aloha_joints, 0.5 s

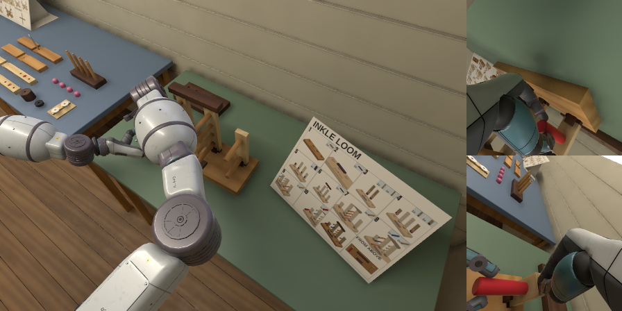R joints 131 -5 -93 72 78 -41 1, 781 423 928, 33 10 -94, 19 97 17, 0, tips 17 53 152, 25 64 155, 9 56 78. L joints 74 89 -60 133 -8 -32 -25, 692 395 873, 94 33 1, -30 81 51, 13, tips 21 -33 153, 25 -78 154, 9 -56 87. Torso joints 285. Base. Camera 526 -345 1637, 36 47 -81, 77 -64 -3
[1.288, 1.546, -1.043, 2.324, -0.132, -0.554, -0.430, 0.11, 0.021, -0.033, 0.153, 0.025, -0.078, 0.154, 0.009, -0.056, 0.087, 2.286, -0.085, -1.630, 1.251, 1.356, -0.716, 0.026, 0.00, 0.017, 0.053, 0.152, 0.025, 0.064, 0.155, 0.009, 0.056, 0.078, 0.285, 0.000, 0.000, 0.000]

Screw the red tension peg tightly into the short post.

[1.288, 1.543, -1.043, 2.315, -0.128, -0.548, -0.433, 0.00, 0.019, -0.047, 0.151, 0.028, -0.065, 0.151, 0.009, -0.056, 0.087, 2.265, -0.096, -1.641, 1.227, 1.363, -0.709, 0.004, 0.00, 0.024, 0.077, 0.141, 0.030, 0.036, 0.142, 0.009, 0.056, 0.078, 0.285, 0.000, 0.000, 0.000]
